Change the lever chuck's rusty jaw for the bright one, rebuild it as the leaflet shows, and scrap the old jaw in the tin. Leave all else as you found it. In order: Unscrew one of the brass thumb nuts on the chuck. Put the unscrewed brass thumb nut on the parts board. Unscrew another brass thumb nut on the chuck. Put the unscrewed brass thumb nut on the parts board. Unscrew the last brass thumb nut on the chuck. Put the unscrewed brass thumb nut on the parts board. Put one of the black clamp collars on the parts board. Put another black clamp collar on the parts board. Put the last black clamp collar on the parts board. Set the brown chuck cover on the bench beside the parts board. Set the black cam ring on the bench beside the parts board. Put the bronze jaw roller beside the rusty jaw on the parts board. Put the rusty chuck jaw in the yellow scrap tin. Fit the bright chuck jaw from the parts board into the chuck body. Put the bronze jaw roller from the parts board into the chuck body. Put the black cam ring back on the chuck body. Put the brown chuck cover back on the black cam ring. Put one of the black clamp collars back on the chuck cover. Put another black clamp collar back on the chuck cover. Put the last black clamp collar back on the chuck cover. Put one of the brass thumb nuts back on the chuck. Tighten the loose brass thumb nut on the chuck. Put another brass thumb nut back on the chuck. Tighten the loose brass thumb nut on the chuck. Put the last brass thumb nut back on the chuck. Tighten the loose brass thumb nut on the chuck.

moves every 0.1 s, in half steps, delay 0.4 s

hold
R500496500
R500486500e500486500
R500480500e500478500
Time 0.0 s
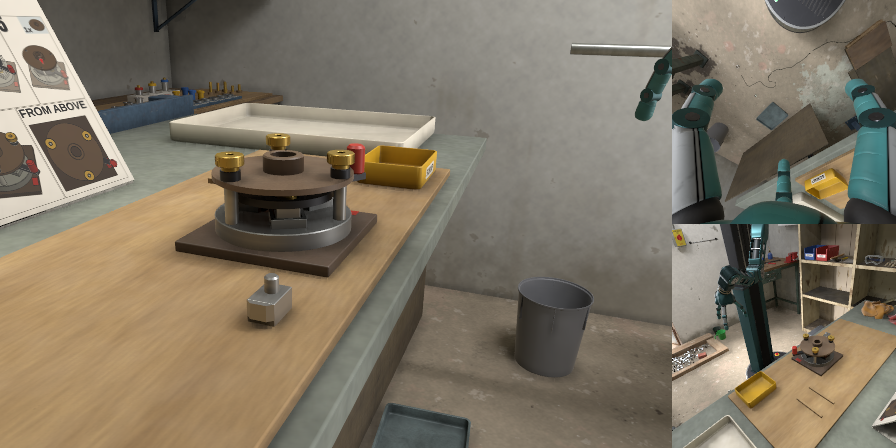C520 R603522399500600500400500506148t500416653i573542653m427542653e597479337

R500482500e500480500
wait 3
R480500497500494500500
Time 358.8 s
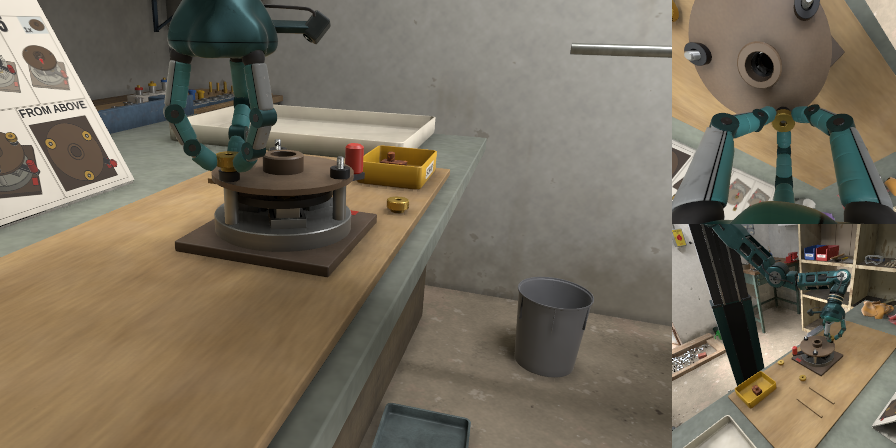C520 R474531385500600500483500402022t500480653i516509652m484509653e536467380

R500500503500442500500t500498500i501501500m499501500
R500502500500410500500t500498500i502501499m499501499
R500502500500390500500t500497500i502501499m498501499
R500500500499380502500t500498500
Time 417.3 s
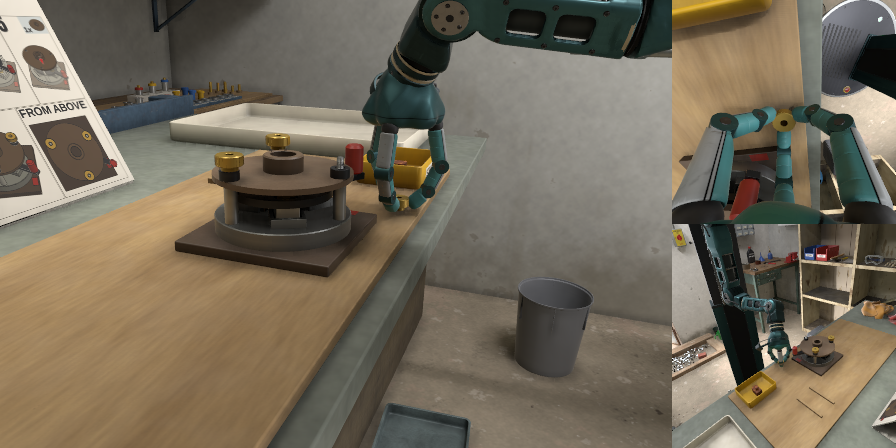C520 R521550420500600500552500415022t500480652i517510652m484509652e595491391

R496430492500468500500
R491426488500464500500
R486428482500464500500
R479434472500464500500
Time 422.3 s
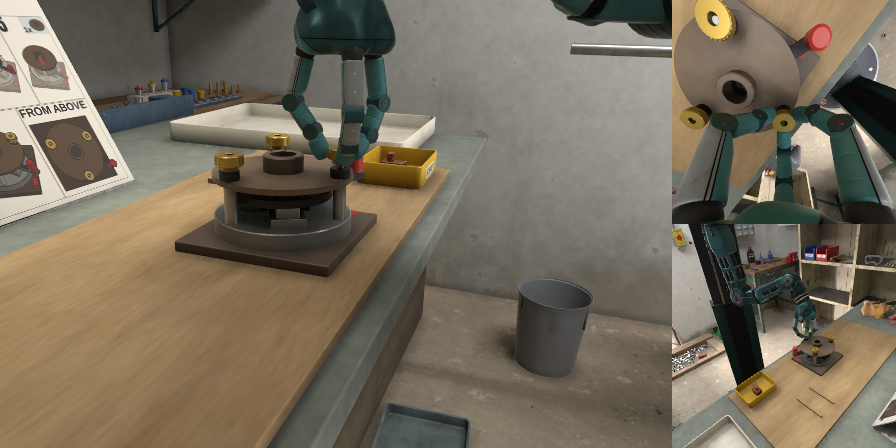C520 R502530390500600499583500444022t500480652i517510652m484509652e580490390

R500502500501604498500i489489493m510492494
R500496500501568498500i489489493m510493495
R500492500i489489494m510493495
Ri489489493m510493495
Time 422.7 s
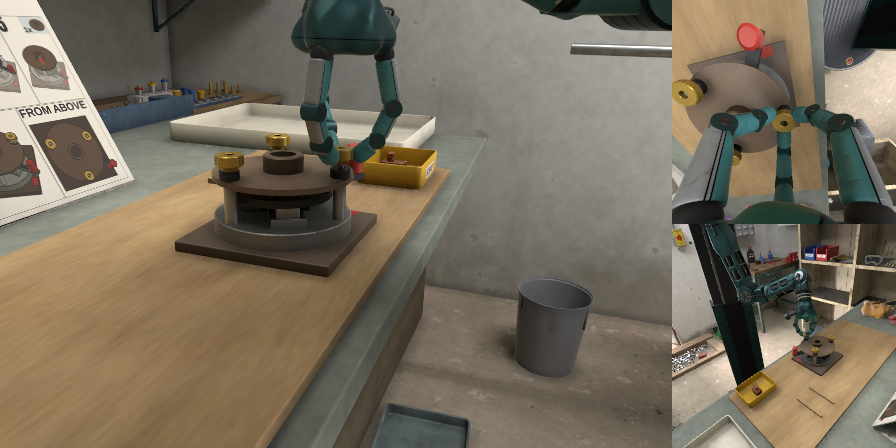C520 R502530390500600500529500404022t500480652i517510652m484509651e570487387

Rt500512495i489489493m510492495
Ri488489493m510492495
R501494498i488489493m510492495
R500500500i488489493m510492494
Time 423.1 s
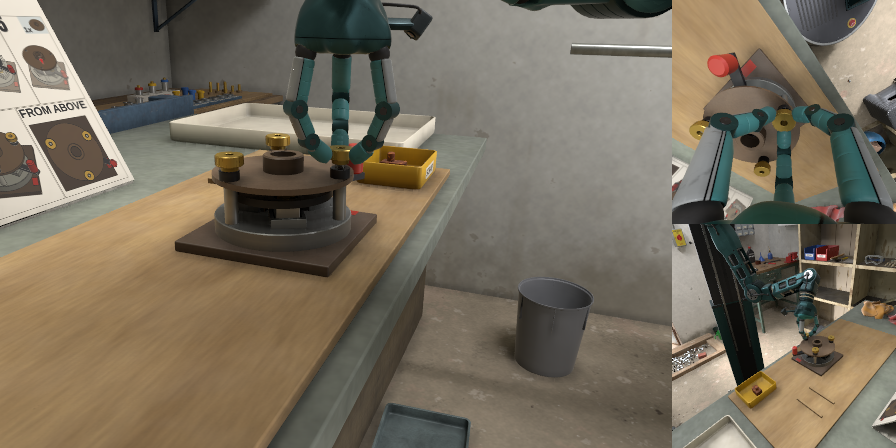C520 R502529390500600500500500400022t500480652i517510652m484509652e565486385

Ri488489493m510492494
R503498500i488489493m510493494
Rt500511495i488488493m510493495
Ri488489493m510493495
R500500500i489489493m510493495
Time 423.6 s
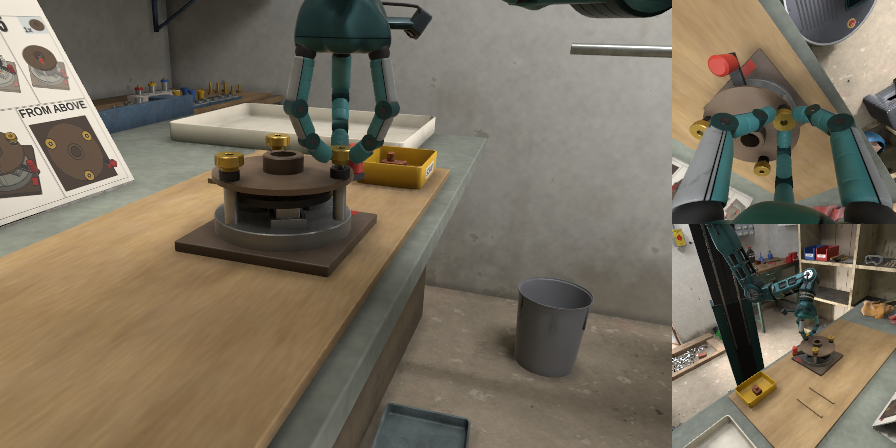C520 R502529390500600500500500400022t500480652i517510652m484509652e565486385

Ri489489493m510493494
Ri488489493m510493494
Ri488488493m510493495
Rt500509496i491491495m507494496
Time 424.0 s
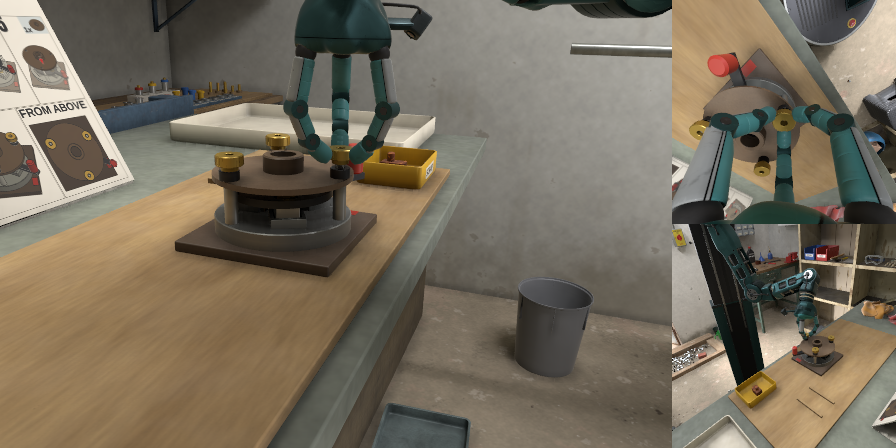C520 R502529390500600500500500400022t500480652i517510652m484509652e565486385

R500496500500498500500t500503499i497497499m503498499
R502492501500490500500t500499500i501500500m499500500
R503494500500466500500t500499500m499501500
R501496498500442500500t500498499i501501499m499501499
R501500498500418500500t500498500i502501500m498501500
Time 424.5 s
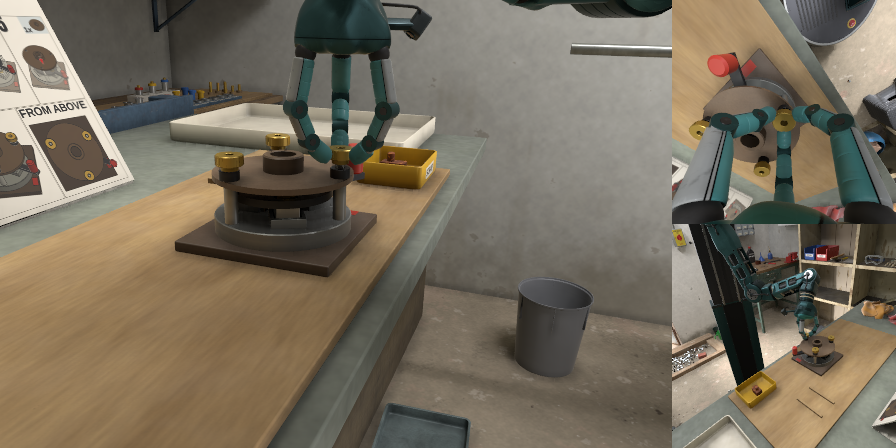C520 R502529390500600500500500400023t500480652i517510653m484509652e565486385

R502502501499404502500t500496500i504502500m496502500
R500502503499398502500t500496500m496502500
R500502503499398502500m497502500
R500502503500398500500t500499500
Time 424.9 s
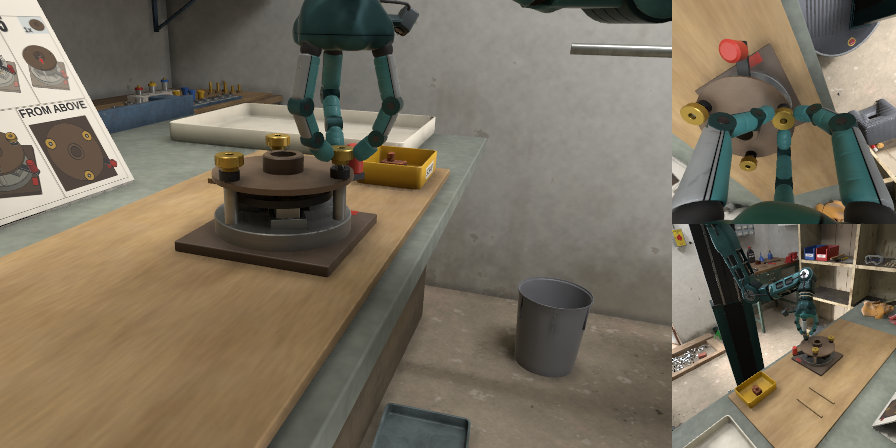C520 R502529390501600500537500407027t500477652i519511652m482511652e570487387

R502502504500404500500
R501500518500438503500
R502500534500482503500
R505500526500534500500
